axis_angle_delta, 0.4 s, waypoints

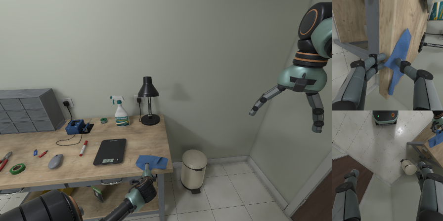R 603 11 1279, 0 0 -100, 0 100 0, 126, tips 0 -75 146, 12 74 147, -12 74 147. L 472 465 797, 57 57 -60, 42 43 80, 20, tips 0 25 145, 12 -12 147, -12 -12 147. Camera 124 58 1501, 68 54 -50, 62 -78 0

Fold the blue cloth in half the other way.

right position: 0.0 0.0 0.0; rotation: 0.57 -0.82 -0.05 0.1
left position: 0.1 0.1 0.8; rotation: -0.72 0.70 0.00 15.2; gripper: 1.3; thumb: 0.0 -0.4 -0.1; index: 0.0 0.5 -0.2; middle: 0.0 0.5 -0.2
